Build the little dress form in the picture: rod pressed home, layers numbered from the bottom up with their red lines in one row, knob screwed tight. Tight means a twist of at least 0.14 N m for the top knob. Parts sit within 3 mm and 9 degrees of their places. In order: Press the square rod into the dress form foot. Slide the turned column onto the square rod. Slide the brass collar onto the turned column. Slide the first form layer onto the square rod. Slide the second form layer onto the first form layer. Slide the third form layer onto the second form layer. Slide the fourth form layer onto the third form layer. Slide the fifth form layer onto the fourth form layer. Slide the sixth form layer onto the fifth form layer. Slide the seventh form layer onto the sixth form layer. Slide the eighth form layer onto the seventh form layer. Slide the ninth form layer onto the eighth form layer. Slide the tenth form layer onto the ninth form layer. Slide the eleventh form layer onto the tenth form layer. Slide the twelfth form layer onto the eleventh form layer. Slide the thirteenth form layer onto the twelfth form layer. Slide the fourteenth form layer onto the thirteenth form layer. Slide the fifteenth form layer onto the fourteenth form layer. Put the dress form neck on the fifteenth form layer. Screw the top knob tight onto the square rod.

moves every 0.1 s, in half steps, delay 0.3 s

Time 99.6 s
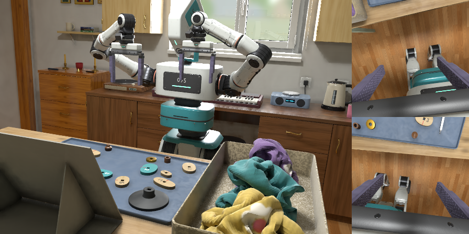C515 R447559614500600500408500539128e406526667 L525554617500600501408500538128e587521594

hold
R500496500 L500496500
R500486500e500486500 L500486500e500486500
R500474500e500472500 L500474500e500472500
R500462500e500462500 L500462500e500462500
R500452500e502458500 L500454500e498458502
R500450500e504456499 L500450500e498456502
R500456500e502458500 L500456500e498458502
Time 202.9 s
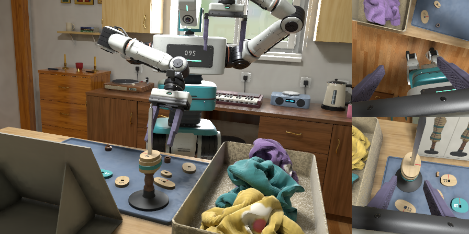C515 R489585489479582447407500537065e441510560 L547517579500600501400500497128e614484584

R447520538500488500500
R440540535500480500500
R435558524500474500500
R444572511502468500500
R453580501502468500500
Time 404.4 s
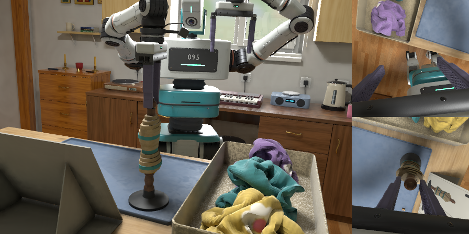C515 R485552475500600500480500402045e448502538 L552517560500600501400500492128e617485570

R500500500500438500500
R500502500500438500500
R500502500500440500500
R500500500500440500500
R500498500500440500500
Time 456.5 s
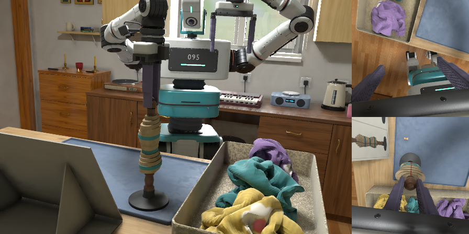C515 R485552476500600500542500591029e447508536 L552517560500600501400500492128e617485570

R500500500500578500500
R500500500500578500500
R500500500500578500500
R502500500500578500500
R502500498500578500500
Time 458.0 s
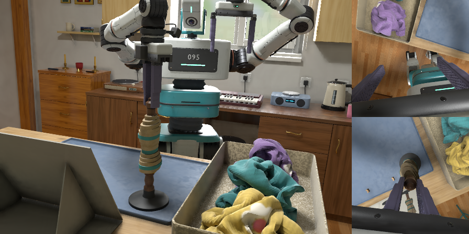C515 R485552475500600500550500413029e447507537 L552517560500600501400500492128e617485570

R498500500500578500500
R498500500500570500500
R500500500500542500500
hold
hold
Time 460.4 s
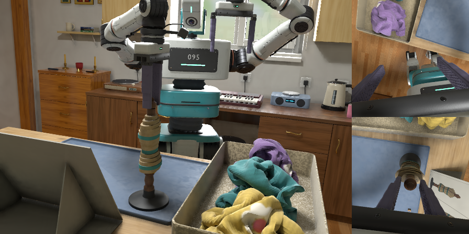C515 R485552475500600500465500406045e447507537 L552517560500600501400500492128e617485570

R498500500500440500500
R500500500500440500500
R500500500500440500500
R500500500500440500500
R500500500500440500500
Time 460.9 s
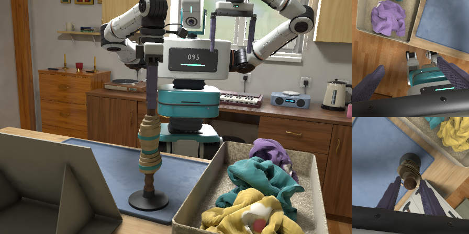C515 R485552475500600500521500402045e447507537 L552517560500600501400500492128e617485570

R502500500500440500500
R502500500500440500500
R500500500500438500500
R500500500500438500500
R500500502500440500500
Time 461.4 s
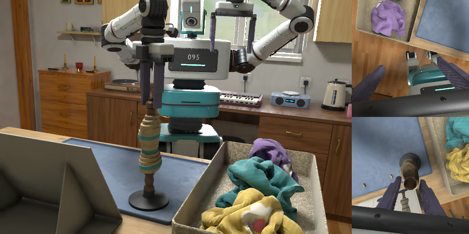C515 R485552475500600500571500429045e447507537 L552517560500600501400500492128e617485570

R500500502500440500500
R498500500500440500500
R498500498500440500500
R500500498500440500500
R500500500500440500500
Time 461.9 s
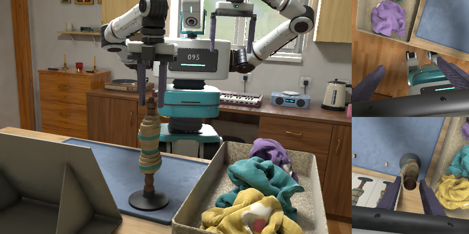C515 R485552476500600500598500480045e447507537 L552517560500600501400500492128e617485570

R500500500500440500500
R500500500500440500500
R500500500500438500500
R500500500500438500500
R500500500500440500500
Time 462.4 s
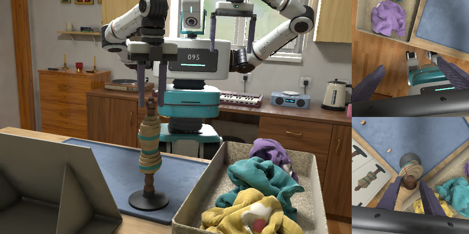C515 R485552476500600500593500537045e448508536 L552517560500600501400500492128e617485570

R500500502500440500500
R500500502500440500500
R500500500500446500500
R500500498500468500500
hold
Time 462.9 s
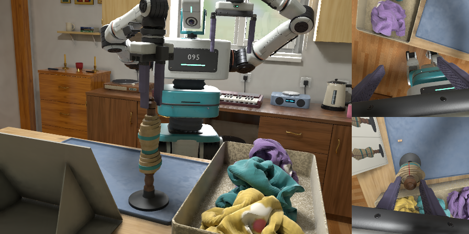C515 R485552476500600500557500582045e448508536 L552517560500600501400500492128e617485570

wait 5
R500500500500500500494
hold
hold
hold
R500500500500500500494
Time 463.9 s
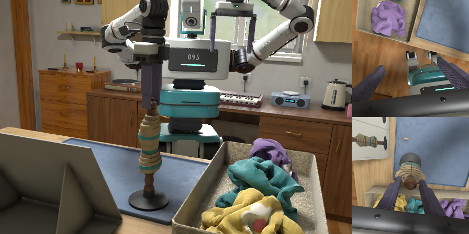C515 R485552476500600500540500592045e448508536 L552517560500600501400500492128e617485570

hold
R500500500500500500494
hold
R500500500500500500494
hold
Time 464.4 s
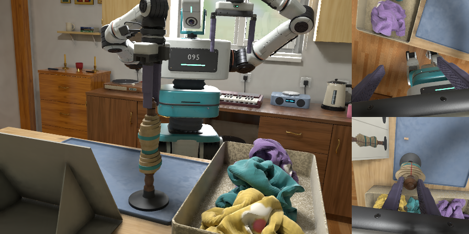C515 R485552476500600500540500592033e448508536 L552517560500600501400500492128e617485570

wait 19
R500500500500506500500
R500500500500536500500
R500500500500566500500
R500500500500576500500
R500500500500578500500
R500500500500578500500
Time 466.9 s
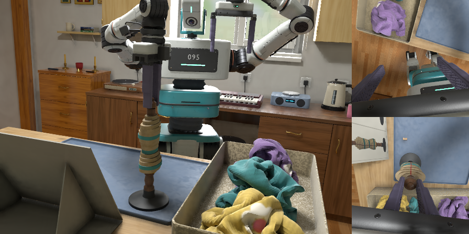C515 R485552476500600500550500587029e448508536 L552517560500600501400500492128e617485570

R500500500500578500500
R500500500500578500500
R500500500500578500500
R500500500500578500500
R500500500500578500500
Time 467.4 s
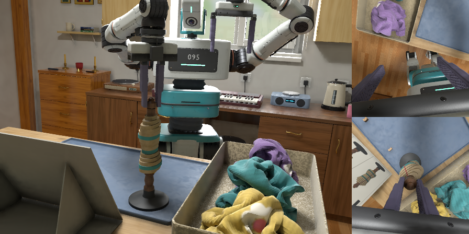C515 R485552476500600500595500530029e448508536 L552517560500600501400500492128e617485570

R500500500500578500500
R500500500500578500500
R500500500500580500500
R500500500500580500500
R500500500500574500500
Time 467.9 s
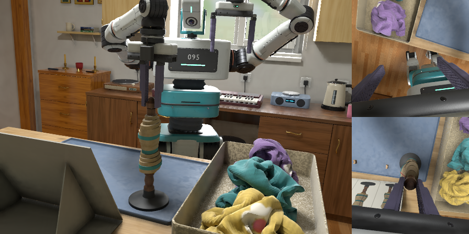C515 R485552475500600500590500457029e448508536 L552517560500600501400500492128e617485570

R500500500500496500500
hold
hold
hold
hold
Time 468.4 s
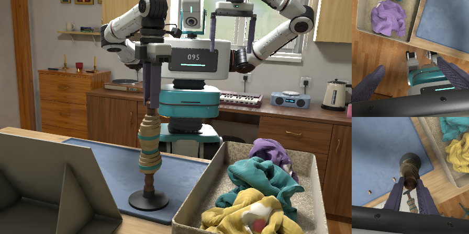C515 R485552475500600500559500419029e447507537 L552517560500600501400500492128e617485570

R500500500500500500516
hold
hold
hold
hold
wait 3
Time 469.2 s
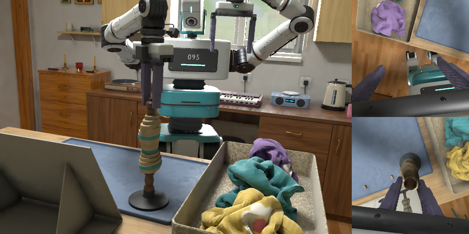C515 R485552475500600500564500423045e447507537 L552517560500600501400500492128e617485570

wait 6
R500500500500492500500
R500500500500470500500
R500500500500448500500
R500500500500440500500
R500500500500440500500
R500500500500440500500
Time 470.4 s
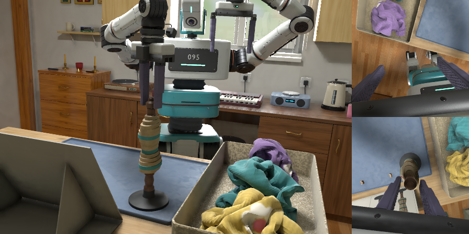C515 R485552475500600500575500434045e447507536 L552517560500600501400500492128e617485570

R500500500500440500500
R500500500500438500500
R500500500500438500500
R500500500500448500500
R500500500500472500500
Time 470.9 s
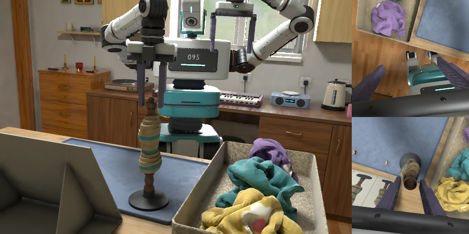C515 R485552476500600500599500486045e448508536 L552517560500600501400500492128e617485570

R502500500500492500500
hold
R500500500500500500500
hold
hold
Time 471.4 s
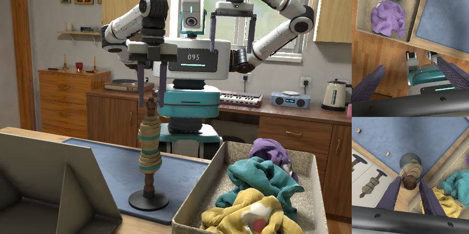C515 R485552476500600500599500517045e448508536 L552517560500600501400500492128e617485570

hold
R500500500500500500494
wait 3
R500500500500500500494
R500500500500500500494
R500500500500500500494
R500500500500500500494
R500500500500500500494
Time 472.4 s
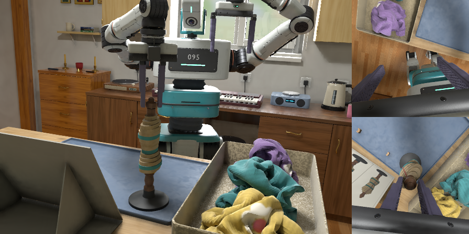C515 R485552476500600500599500517036e448508536 L552517560500600501400500492128e617485570

hold
hold
R500500500500500500494
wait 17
R500500500500502500500
R500500500500510500500
R500500500500520500500
R500500500500522500500
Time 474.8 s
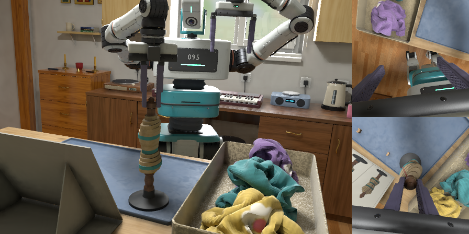C515 R485552476500600500599500517028e448508536 L552517560500600501400500492128e617485570

R500500500500498500500
hold
hold
hold
hold
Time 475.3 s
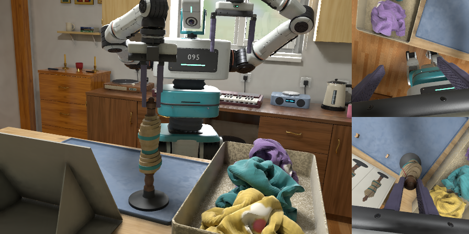C515 R485552476500600500599500510028e448508536 L552517560500600501400500492128e617485570

R500500500500498500517
hold
hold
hold
hold
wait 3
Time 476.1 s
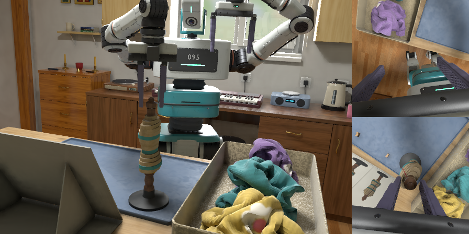C515 R485552476500600500599500511045e448508536 L552517560500600501400500492128e617485570

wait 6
R500494502500500500504
R499488504500500500517
R499478506
R498468510498500500522
R497460518
R492458527500500500513e479468515
R485468544e454464523
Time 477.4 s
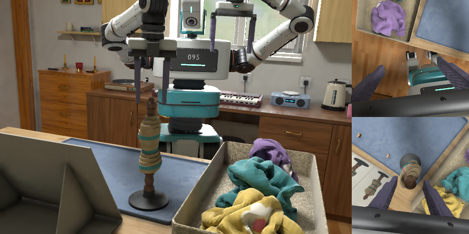C515 R485549477500600500599500511072e448506537 L552517560500600501400500492128e617485570

R478478563500500500508e431466530
R470490574e419470538
R468498578502500500508e421472542
R469502582
R471502582502500498508
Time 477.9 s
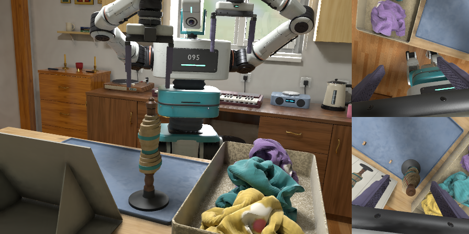C515 R481540489499600499599501511100e437498542 L552517560500600501400500492128e617485570

R471502582
R471500582502500500506
R474500575e453500539
R476498565502500500506
R479498553
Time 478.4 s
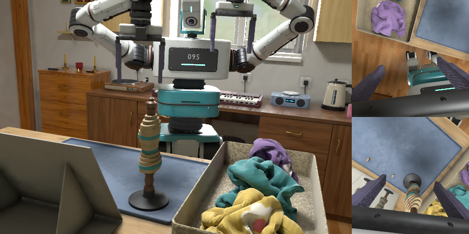C515 R473541511500600499599500511123e416496553 L552517560500600501400500492128e618484570

R483500542
R489500529
R493500517
R497500508
hold
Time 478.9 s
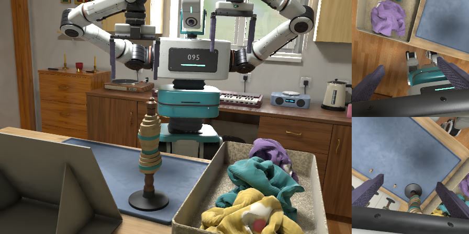C515 R467540526500600499599500511128e406497562 L552517560500600501400500492128e617485570

R500500500
hold
hold
hold
hold
R500500498
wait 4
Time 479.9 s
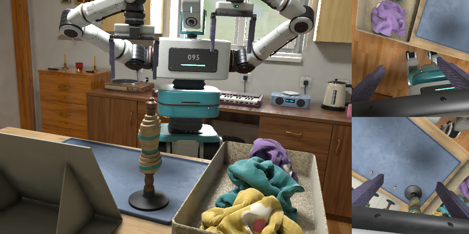C515 R466540527500600499599500511128e405497563 L552517560500600501400500492128e617485570

hold
hold
hold
hold
hold
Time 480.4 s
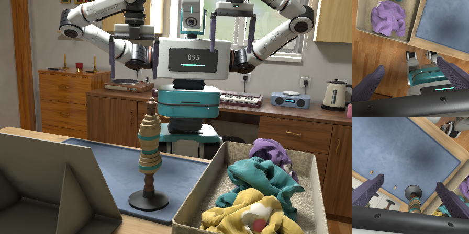C515 R466540527500600499599500511128e405497563 L552517560500600501400500492128e617485570

hold
hold
hold
hold
hold
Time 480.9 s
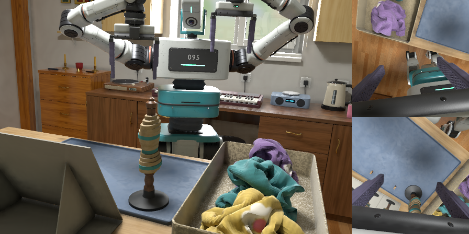C515 R466540527500600499599500511128e405497563 L552517560500600501400500492128e617485570

done
